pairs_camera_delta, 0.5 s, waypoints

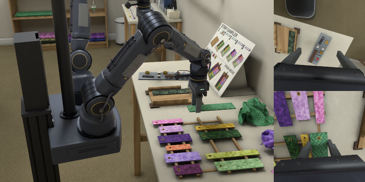R 250 65 1463, 1 90 43, -13 -43 89, 50. L 36 -311 1809, 1 90 43, -30 -41 86, 110. Base. Camera 1629, -1 -90 -43

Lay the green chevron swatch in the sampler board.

R: position x=+1 y=-15 z=+30 rotation rx=-0.4 ry=-25.2 rz=-12.5 grip=-5 | L: position x=+0 y=+0 z=+0 rotation rx=+0.0 ry=+0.0 rz=-0.1 | base forward=+0 left=+0 turn_left=+0.0
